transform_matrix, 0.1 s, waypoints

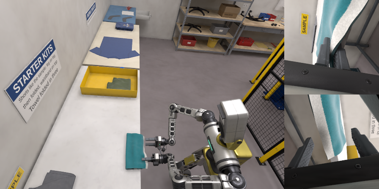R 477 -190 807, 99 -2 -12, 12 1 99, 75. L 512 -34 810, 98 -2 -19, -19 -1 -98, 9. Base. Camera 663 496 2010, -9 -72 -68, -99 3 11
right matrix: 0.018 0.117 0.993 0.477 1.000 0.009 -0.020 -0.190 -0.011 0.993 -0.117 0.807; gripper: 0.075
left matrix: -0.016 -0.192 0.981 0.512 -1.000 -0.006 -0.018 -0.034 0.010 -0.981 -0.192 0.810; gripper: 0.009
base: 0.000 0.000 0.000

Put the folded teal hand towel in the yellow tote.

right matrix: 0.020 0.034 0.999 0.481 1.000 0.011 -0.020 -0.190 -0.012 0.999 -0.034 0.803; gripper: 0.080
left matrix: -0.016 -0.191 0.981 0.512 -1.000 -0.004 -0.017 -0.034 0.007 -0.982 -0.191 0.810; gripper: 0.005
